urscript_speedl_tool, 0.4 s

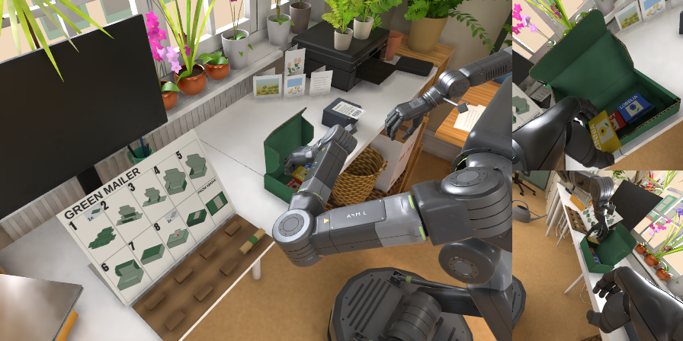R 467 732 922, -17 99 -3, -97 -17 -16, 31, tips 15 24 124, 21 70 126, 4 70 125, -13 71 122, -28 72 109. L 139 772 786, 0 100 0, 74 0 -67, 71, tips 15 -2 125, 21 -88 125, 4 -89 125, -12 -87 122, -28 -85 109. Base. Camera 1609, -1 69 72, 100 2 0

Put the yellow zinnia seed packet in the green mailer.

speedl(in_tool([-0.001, 0.000, 0.000, 0.00, 0.00, 0.00]), a=5) # right
rq_move(172) # right
set_thumb([0.000, 0.000, 0.000]) # right
set_index([0.000, 0.000, 0.000]) # right
set_middle([0.000, 0.000, 0.000]) # right
set_ring([0.000, 0.000, 0.000]) # right
set_little([0.000, 0.000, 0.000]) # right
speedl(in_tool([0.029, -0.086, 0.107, 0.00, 0.00, 0.00]), a=5) # left
rq_move(105) # left
set_thumb([0.000, 0.000, 0.000]) # left
set_index([0.000, 0.000, 0.000]) # left
set_middle([0.003, 0.000, 0.001]) # left
set_ring([-0.003, -0.001, 0.000]) # left
set_little([0.000, 0.000, 0.000]) # left
set_base([0.000, 0.000, 0.000])
